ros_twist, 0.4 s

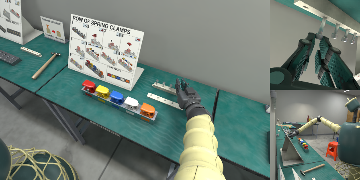R 899 -405 80, 67 70 -25, -72 69 0, 13. Base. Camera 377 -571 637, 48 42 -77, 67 -74 1

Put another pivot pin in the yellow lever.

twist: {linear: {x: -0.047, y: 0.017, z: 0.096}, angular: {x: -0.14, y: 0.12, z: 0.29}}
gripper: {position: 0.007}
cmd_vel: {linear: {x: 0.000, y: 0.000}, angular: {z: 0.000}}
